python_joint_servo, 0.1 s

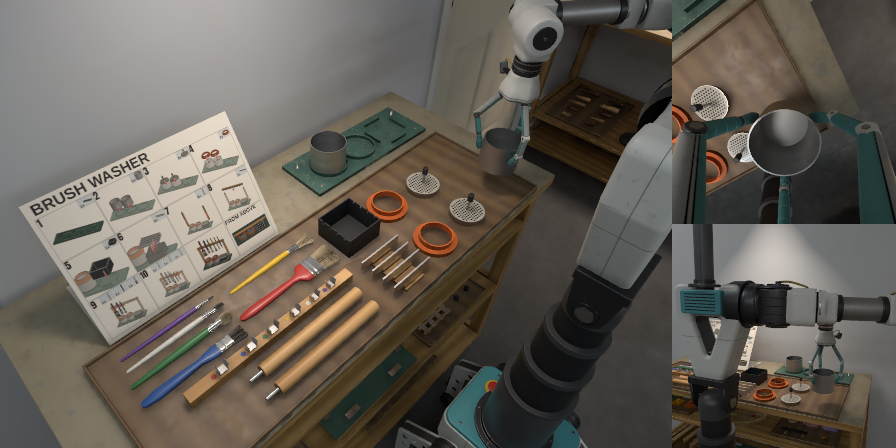R joints 87 74 -90 125 -94 87 23, 364 -272 124, 0 0 -100, -88 -47 0, 87, tips 0 -49 199, 42 25 199, -45 27 199. Torso joints 378. Base. Camera -28 704 851, 48 -50 -72, -71 -71 2
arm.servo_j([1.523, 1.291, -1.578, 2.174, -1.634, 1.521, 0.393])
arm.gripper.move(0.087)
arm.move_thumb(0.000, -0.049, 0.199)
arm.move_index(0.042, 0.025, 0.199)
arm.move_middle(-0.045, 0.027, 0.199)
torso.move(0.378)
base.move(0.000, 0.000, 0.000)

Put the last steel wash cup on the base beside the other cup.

arm.servo_j([1.549, 1.143, -1.582, 2.015, -1.615, 1.533, 0.380])
arm.gripper.move(0.072)
arm.move_thumb(0.000, -0.029, 0.197)
arm.move_index(0.017, 0.010, 0.195)
arm.move_middle(-0.019, 0.010, 0.195)
torso.move(0.377)
